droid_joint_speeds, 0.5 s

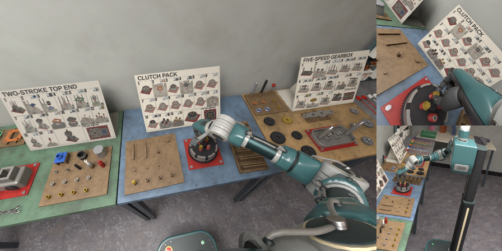R joints 26 48 -48 110 32 -59 30, 503 -143 904, 0 -1 -100, 94 35 0, 0, tips 16 36 124, 16 58 125, 7 43 72, -10 40 63, -21 39 57. Torso joints 815. Base. Head -11 53. Camera 125 -19 1528, 59 -11 -80, -19 -98 0

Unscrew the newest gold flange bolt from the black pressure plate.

[0.65, 0.12, -0.60, -0.50, 1.73, 0.24, -2.29, 0.99, 0.000, 0.000, 0.000, 0.000, -0.003, 0.000, 0.000, 0.001, -0.008, 0.000, 0.000, -0.008, 0.001, 0.000, -0.005, 0.000, 0.000, 0.000, 0.000, 0.00, 0.00]
